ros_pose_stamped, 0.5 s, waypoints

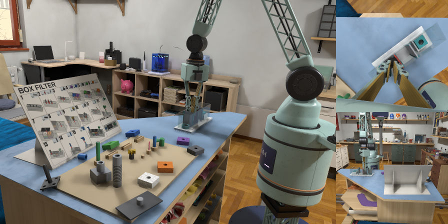R 448 -246 88, 0 1 -100, -99 -14 0, 10. Base. Camera 751 1013 465, -14 -95 -29, -99 13 6
pose: {position: {x: 0.4477, y: -0.2459, z: 0.0883}, orientation: {x: -0.755, y: 0.656, z: 0.003, w: 0.001}}
gripper: {position: 0.0102}
base: {forward: 0.0000, left: 0.0000, turn_left: 0.000}

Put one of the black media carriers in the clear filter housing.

pose: {position: {x: 0.4479, y: -0.2459, z: 0.0870}, orientation: {x: -0.755, y: 0.656, z: -0.001, w: 0.003}}
gripper: {position: 0.0252}
base: {forward: 0.0002, left: 0.0003, turn_left: 0.000}
